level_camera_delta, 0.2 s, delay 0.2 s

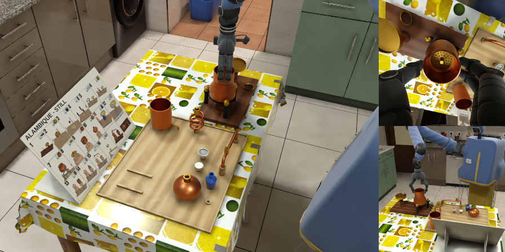R 144 839 1254, 0 100 0, -8 0 -100, 76, tips 0 -51 177, 15 47 178, -15 47 178. Base. Camera 1046, 0 67 74, 100 0 0

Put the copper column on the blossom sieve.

R500504500500500500499t500499500i500501500m500501500 B500500500
